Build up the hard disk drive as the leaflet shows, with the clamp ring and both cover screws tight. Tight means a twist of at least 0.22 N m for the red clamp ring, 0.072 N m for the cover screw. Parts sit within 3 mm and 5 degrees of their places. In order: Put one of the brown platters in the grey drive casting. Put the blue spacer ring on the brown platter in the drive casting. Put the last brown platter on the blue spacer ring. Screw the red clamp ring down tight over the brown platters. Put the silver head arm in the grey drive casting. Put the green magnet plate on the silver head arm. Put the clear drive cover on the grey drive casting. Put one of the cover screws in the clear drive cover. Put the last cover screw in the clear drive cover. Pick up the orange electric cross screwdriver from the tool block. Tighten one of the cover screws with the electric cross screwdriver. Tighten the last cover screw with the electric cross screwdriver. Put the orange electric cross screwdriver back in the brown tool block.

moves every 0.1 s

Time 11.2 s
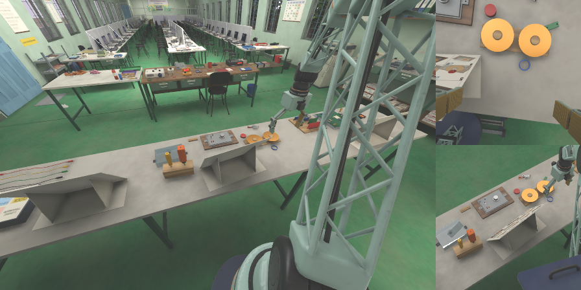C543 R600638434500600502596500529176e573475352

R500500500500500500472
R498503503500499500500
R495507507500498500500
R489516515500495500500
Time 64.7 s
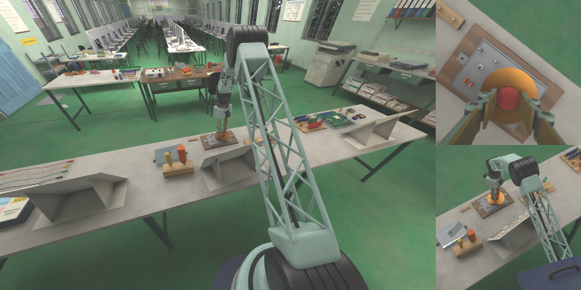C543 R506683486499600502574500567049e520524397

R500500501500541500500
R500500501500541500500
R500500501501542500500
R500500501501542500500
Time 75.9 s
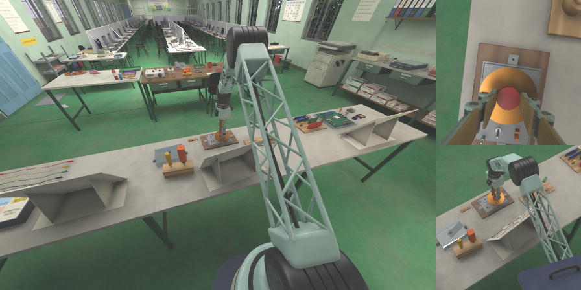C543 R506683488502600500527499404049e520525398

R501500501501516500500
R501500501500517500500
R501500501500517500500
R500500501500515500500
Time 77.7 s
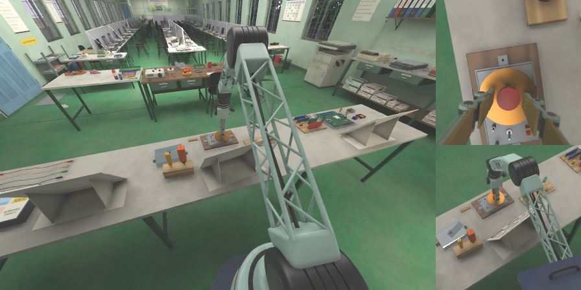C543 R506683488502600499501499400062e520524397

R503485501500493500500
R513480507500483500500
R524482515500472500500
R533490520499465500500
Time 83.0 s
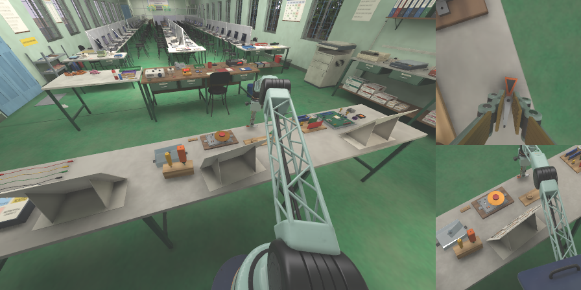C543 R573689524497600502517499599017e561571414

R457482479500512499500
R454485477499514499500
R452488476498516500500
R452489476498517501500
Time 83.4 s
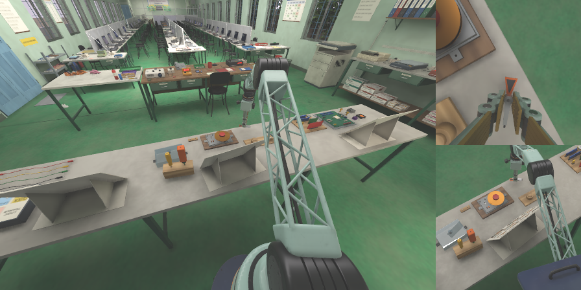C543 R554684515499600503538497593017e549549410

R451490476498518501500
R451492476498518501500
R451492476498519501500
R450491476498519501500
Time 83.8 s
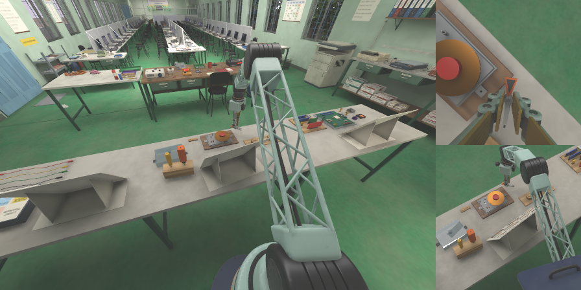C543 R533680505499600503561498579017e537537405

R450490476499519501500
R450490476499519501500
R451491476499518501500
R452491477498518501500
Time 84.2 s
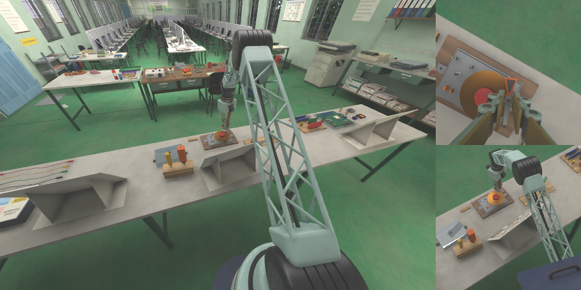C543 R512676496500600504580498559017e525527399

R452491477498517501500
R451491476498516501500
R452494477499514501500
R455501478499513501500
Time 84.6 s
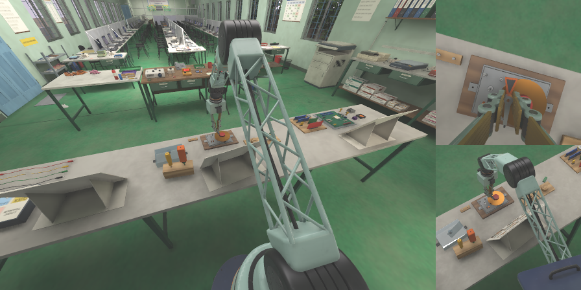C543 R491674487500600503592498540017e513521394

R465511483499510501500
R476518489499507501500
R489519496499504501500
R496514499
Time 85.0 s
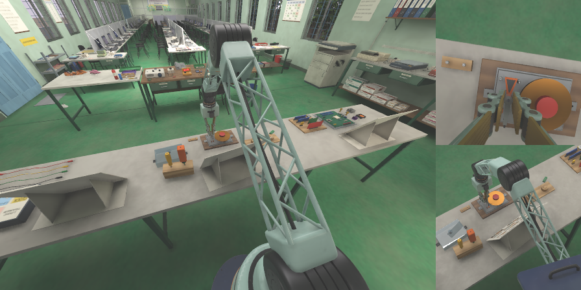C543 R483680483501600502595499531017e505523394

R500507500
hold
hold
hold
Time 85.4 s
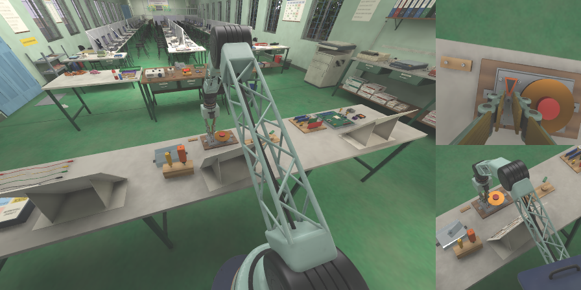C543 R483681483500600502595499531017e506524394

hold
R499501500
R498503500500501500500
R499505500
R500505500
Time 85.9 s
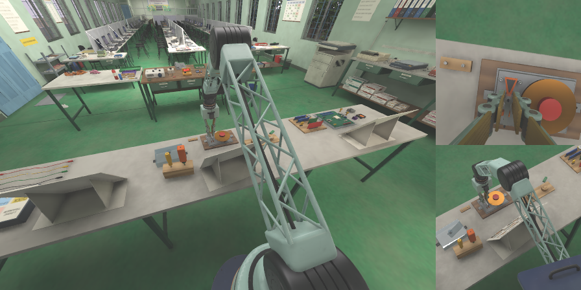C543 R482682483500600502595499530017e505525395

R500505500
R500506500
R500506500
R500505500
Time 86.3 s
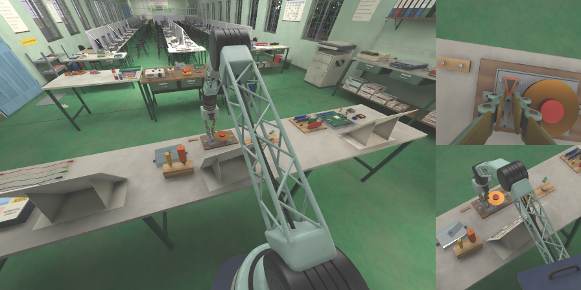C543 R482685483500600502595499530017e505526395

R500505500
R500506500
R500507500
R500506500
